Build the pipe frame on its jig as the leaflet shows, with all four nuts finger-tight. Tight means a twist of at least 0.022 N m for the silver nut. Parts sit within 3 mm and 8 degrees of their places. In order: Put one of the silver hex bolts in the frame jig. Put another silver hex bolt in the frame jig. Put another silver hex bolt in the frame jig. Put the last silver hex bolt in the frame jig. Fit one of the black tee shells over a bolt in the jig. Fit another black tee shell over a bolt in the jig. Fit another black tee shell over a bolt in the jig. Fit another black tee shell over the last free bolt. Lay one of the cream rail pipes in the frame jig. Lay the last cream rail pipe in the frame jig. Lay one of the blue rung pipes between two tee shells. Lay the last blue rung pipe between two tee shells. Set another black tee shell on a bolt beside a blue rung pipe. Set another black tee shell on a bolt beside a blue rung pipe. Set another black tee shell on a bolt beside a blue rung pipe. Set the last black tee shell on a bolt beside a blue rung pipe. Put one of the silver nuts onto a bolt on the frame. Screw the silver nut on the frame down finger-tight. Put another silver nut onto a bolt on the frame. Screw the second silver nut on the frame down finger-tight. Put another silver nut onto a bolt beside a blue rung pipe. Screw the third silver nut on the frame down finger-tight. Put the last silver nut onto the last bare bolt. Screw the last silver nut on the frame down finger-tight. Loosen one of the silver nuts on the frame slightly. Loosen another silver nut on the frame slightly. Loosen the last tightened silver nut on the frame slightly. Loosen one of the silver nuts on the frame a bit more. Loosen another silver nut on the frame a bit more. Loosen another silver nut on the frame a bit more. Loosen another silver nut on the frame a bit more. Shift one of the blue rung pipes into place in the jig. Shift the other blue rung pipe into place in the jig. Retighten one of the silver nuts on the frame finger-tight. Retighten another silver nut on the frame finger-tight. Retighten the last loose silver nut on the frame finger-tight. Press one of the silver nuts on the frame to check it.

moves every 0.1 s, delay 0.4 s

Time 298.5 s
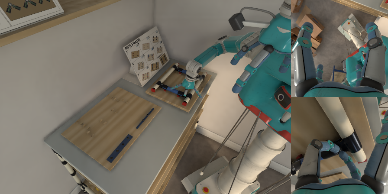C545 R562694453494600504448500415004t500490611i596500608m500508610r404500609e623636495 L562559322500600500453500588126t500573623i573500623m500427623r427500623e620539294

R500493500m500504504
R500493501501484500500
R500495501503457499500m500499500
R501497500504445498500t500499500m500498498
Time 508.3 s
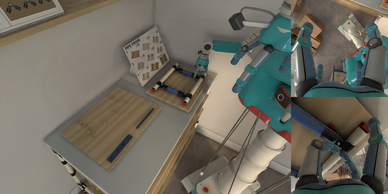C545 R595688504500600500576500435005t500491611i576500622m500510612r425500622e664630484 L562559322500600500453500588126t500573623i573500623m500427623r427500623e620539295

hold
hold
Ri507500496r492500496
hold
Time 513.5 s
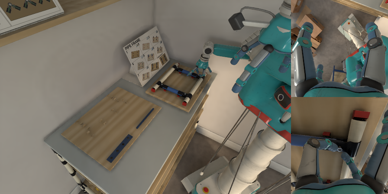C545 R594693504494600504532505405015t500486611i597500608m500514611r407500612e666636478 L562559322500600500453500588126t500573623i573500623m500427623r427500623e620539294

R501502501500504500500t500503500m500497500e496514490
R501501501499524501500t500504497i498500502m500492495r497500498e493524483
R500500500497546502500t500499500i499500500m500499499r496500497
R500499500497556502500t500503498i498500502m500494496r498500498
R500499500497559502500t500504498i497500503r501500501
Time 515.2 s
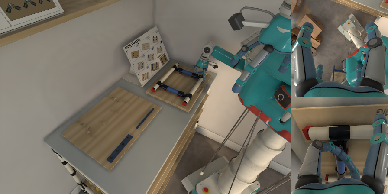C545 R595692504494600504407496464000t500494608i584500617m500504607r415500617e661649468 L562559322500600500453500588126t500573623i573500623m500427623r427500623e620539294

R500499500503442498500e506483511
R501500500503446498500i502500498m500501500e502494503
R500503500502467499500i502500498
R500506500500492500500
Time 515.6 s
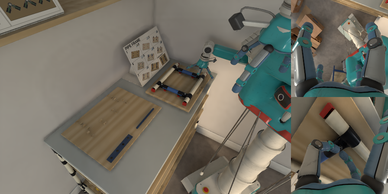C545 R595692504495600504470502405004t500491611i595500609m500508611r404500609e665639476 L562559322500600500453500588126t500573623i573500623m500427623r427500623e620539294

R500504500499523501500e496516489
R500501500498547502500i502500498e492527481
R500501500497557502500t500499501
R500501500496559502500i502500498m500501502e486528478
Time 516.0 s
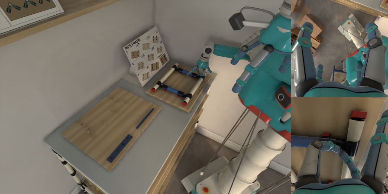C545 R595693504494600504531505405005t500491611i594500611m500509611r404500608e665638477 L562559322500600500453500588126t500573623i573500623m500427623r427500623e620539294

R501501500496560503500
R501501499496560502500t500498502i502500498
R500501499496559502500e489515488
R500501500497555502500i504500496m500502502e496506496
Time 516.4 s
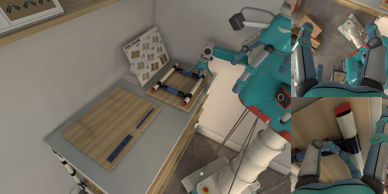C545 R594694504494600504465502406003t500492610i593500612m500508610r404500608e661649468 L562559322500600500453500588126t500573623i573500623m500427623r427500623e620539294

R501497500498535501500t500498503m500503503e501499501
R501493500499509500500e506491508
R500493500501478499500t500498502m500502501e514480517
R500495500503454498500t500500499m500499499e516474521
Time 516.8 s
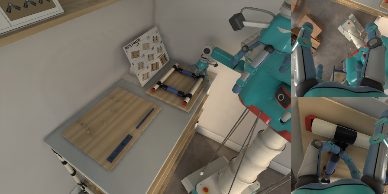C545 R594694504494600504405495468003t500492610i591500613m500508610r404500608e657655463 L562559322500600500453500588126t500573623i573500623m500427623r427500623e620539294

R501497500503445498500e513478516
R500498500503442498500t500501499m500499499
R500499500503442498500e510475518
R501499500503442498500e506482512
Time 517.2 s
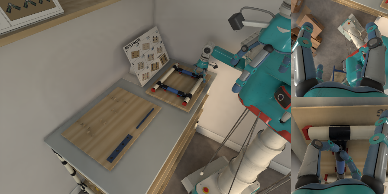C545 R595692504494600504407496463008t500489613i592500612m500511613r404500608e661648469 L562559322500600500453500588126t500573623i573500623m500427623r427500623e620539294

R501499500503442498500e503489507
R500500500503446498500e501496503
R500503500502467499500
R500506500501492500500
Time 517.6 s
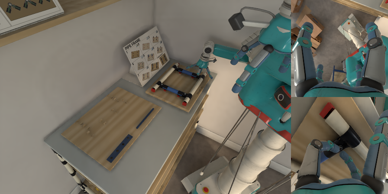C545 R594692504494600504459501409006t500490612i592500612m500510612r404500608e665640475 L562559322500600500453500588126t500573623i573500623m500427623r427500623e620539294

R501504500499523501500e496515489
R500501500497547502500e491526481
R500500500496557502500
R500500500496559502500
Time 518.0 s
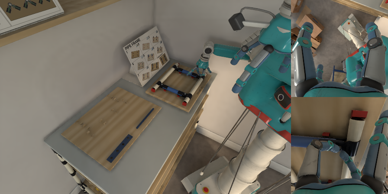C545 R595693504494600504531505405006t500490611i592500612m500510611r404500608e665638477 L562559322500600500453500588126t500573623i573500623m500427623r427500623e620539294

R500500500497559502500
R500500500497559502500m500499500
R501500500496560502500e486519484
R501500500496556502500e493509492
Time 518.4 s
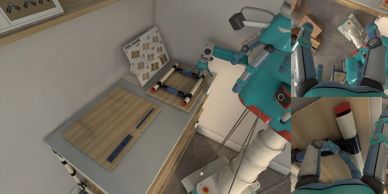C545 R594694504494600503464501407006t500491611i592500612m500510611r404500608e661648469 L562559322500600500453500588126t500573623i573500623m500427623r427500623e620539294

R501496500498535501500e501499502
R501492500500509500500e505493508
R500493500501478499500
R500495500502454498500
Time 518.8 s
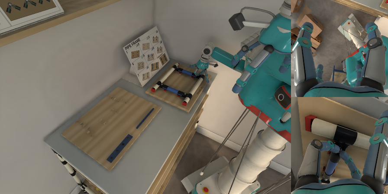C545 R594694504494600504405495468006t500491611i592500612m500510611r404500608e657655463 L562559322500600500453500588126t500573623i573500623m500427623r427500623e620539294

R500497500503444498500e513477517
R500498500503442498500e510480514
R500499500503442498500
R501499500503442498500e510475517
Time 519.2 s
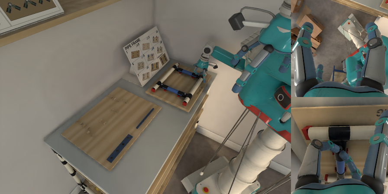C545 R594692504494600504407496463005t500490611i592500612m500509611r404500608e661649469 L562559322500600500453500588126t500573623i573500623m500427623r427500623e620539295

R501499500503442498500e505485510
R500499500503446498500e501499501
R500499500502467499500e499504497
R500499500501489500500
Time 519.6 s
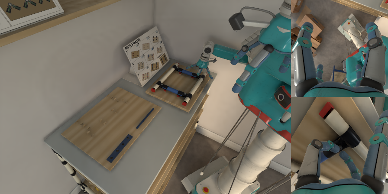C545 R594692504495600504469502405005t500490611i592500612m500509611r404500608e665639476 L562559322500600500453500588126t500573623i573500623m500427623r427500623e620539294

R501498501500498500500
R501498500
hold
R500499500
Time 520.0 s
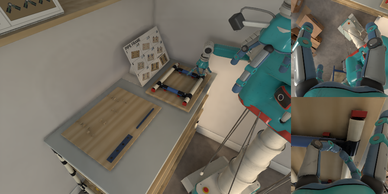C545 R594692504494600504531505405005t500490611i592500612m500509611r404500608e665639476 L562559322500600500453500588126t500573623i573500623m500427623r427500623e620539294

R500503500
R500506500500504500500
R500504500499525501500e495516489
R500501500497547502500m500501501e491525482
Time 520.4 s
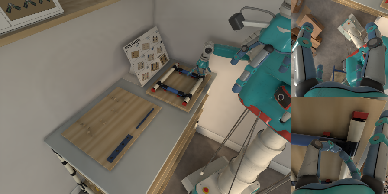C545 R595692504494600504532505405005t500490611i592500612m500509611r404500608e665638476 L562559322500600500453500588126t500573623i573500623m500427623r427500623e620539294

R499501500497556503500
R500501500497558502500m500503502e486527479
R500500500496559502500m500503503
R500500500496559502500t500500499e485520484
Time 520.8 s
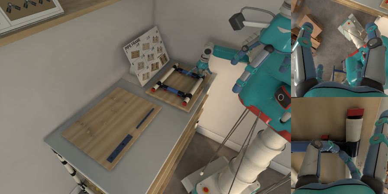C545 R595694504494600504496503400004t500490612i592500612m500508610r404500608e663645472 L562559322500600500453500588126t500573623i573500623m500427623r427500623e620539294

R500500500497559502500m500504504e491511490
R500500500497555502500e497503497
R500496500498535501500e502497504
R500492501499508500500m500505504e505492509
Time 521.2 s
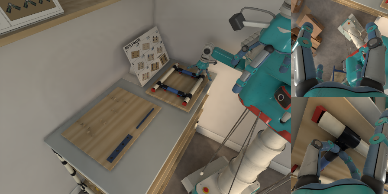C545 R594694504494600503420497440004t500490611i592500612m500508609r404500608e657655464 L562559322500600500453500588126t500573623i573500623m500427623r427500623e620539294

R500493501501477499500m500503502
R500495500503454498500m500499499
R501497500503444498500e514477517
R501498500503442498500e511479514
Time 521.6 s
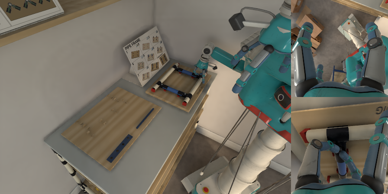C545 R594693504494600504401495486007t500490611i592500612m500511613r404500608e658654465 L562559322500600500453500588126t500573623i573500623m500427623r427500623e620539294

R500499500503442498500t500500501
R500499500503442498500m500499499e509475517
R500499500503442498500e505487509
R500500500503446498500e501500500
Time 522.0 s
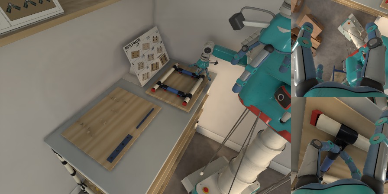C545 R595692504494600504440500420006t500490611i592500612m500510612r404500608e663644472 L562559322500600500453500588126t500573623i573500623m500427623r427500623e620539294

R500503500502467499500e499505496
R500506500500493500500
R501504500499523501500
R501501500498547502500e492524482
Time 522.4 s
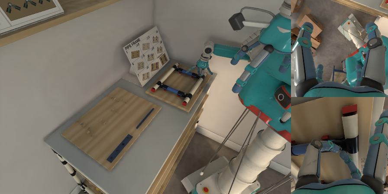C545 R594692504495600504522505403006t500490611i592500612m500510611r404500608e665638477 L562559322500600500453500588126t500573623i573500623m500427623r427500623e620539294

R500501500497557502500m500501502
R500501500496559502500t500501499
R501500501496559502500m500502503
R501500501496560502500
